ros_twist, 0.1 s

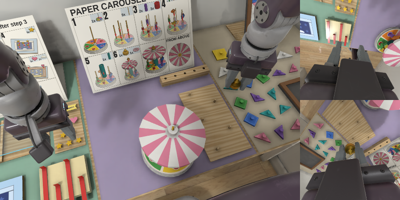R 393 -213 1011, 0 0 -100, 50 86 0, 28. L 376 250 1031, -1 0 -100, 0 -100 0, 46. Base. Camera 149 109 1469, 49 -16 -86, -31 -95 0

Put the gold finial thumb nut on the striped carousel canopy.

right_twist: {linear: {x: -0.044, y: 0.135, z: 0.001}, angular: {x: 0.00, y: 0.00, z: 0.00}}
right_gripper: {position: 0.018}
left_twist: {linear: {x: 0.000, y: 0.000, z: 0.000}, angular: {x: 0.00, y: 0.00, z: 0.00}}
left_gripper: {position: 0.046}
cmd_vel: {linear: {x: 0.000, y: 0.000}, angular: {z: 0.00}}
